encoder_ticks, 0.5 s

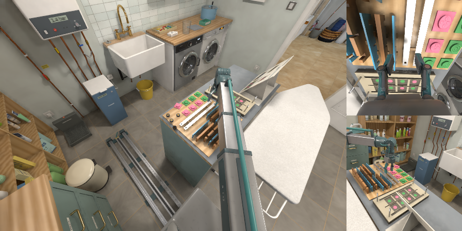R joints -39 94 146 182 0 -94 33, 656 499 952, 0 0 -100, -11 99 0, 50. Torso joints 630. Base. Camera 6 224 1613, 42 45 -79, 73 -68 0
1599,3121,146,182,2051,975,2427,50,630,0,0,2048

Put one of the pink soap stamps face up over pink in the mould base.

1600,3122,146,181,2051,974,2426,50,630,0,103,2045
